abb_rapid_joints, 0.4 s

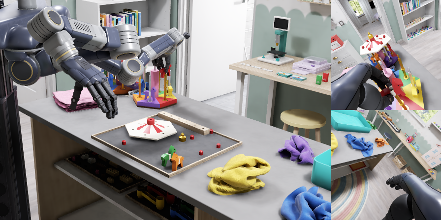R joints 3 106 62 109 -76 -112 -87, 297 -470 386, 1 0 -100, 94 -34 1, 96, tips 15 -12 123, 21 106 124, 4 106 125, -13 107 122, -28 104 102. L joints 10 64 48 56 -86 -87 85, 450 608 191, 11 25 -96, 71 -70 -10, 11, tips 15 -33 124, 24 -59 125, 6 -59 125, -10 -43 56, -22 -42 51. Torso joints 576. Base. Camera 502 -1612 816, -2 94 -35, 100 3 2
T_ROB_R: MoveAbsJ [3.5,106.1,61.7,109.0,-76.4,-112.3,-86.5], vmax, fine, tool0;
T_ROB_R: g_MoveTo 96.0;
T_ROB_R: Set_thumb [15.0,-12.1,123.1];
T_ROB_R: Set_index [21.1,105.7,124.2];
T_ROB_R: Set_middle [4.0,106.3,125.3];
T_ROB_R: Set_ring [-12.5,106.7,121.6];
T_ROB_R: Set_little [-28.1,104.4,102.2];
T_ROB_L: MoveAbsJ [9.8,64.2,48.4,55.7,-86.1,-86.5,85.4], vmax, fine, tool0;
T_ROB_L: g_MoveTo 10.9;
T_ROB_L: Set_thumb [15.4,-33.1,124.3];
T_ROB_L: Set_index [23.7,-58.9,125.4];
T_ROB_L: Set_middle [6.2,-59.1,125.2];
T_ROB_L: Set_ring [-10.1,-43.0,55.8];
T_ROB_L: Set_little [-22.0,-41.9,50.7];
Set_torso [576.1];
Set_base [0.0,0.0,0.0];

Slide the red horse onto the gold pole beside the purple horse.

T_ROB_R: MoveAbsJ [3.4,106.0,61.8,109.1,-76.3,-112.1,-86.6], vmax, fine, tool0;
T_ROB_R: Set_thumb [14.9,-12.0,123.1];
T_ROB_L: MoveAbsJ [9.9,59.3,50.4,52.8,-84.8,-82.2,91.1], vmax, fine, tool0;
T_ROB_L: g_MoveTo 0.0;
T_ROB_L: Set_thumb [18.0,-50.4,118.3];
T_ROB_L: Set_index [22.2,-49.7,122.7];
T_ROB_L: Set_middle [5.8,-51.4,121.8];
T_ROB_L: Set_ring [-10.4,-42.4,56.0];
T_ROB_L: Set_little [-21.4,-41.5,51.0];
Set_torso [577.0];
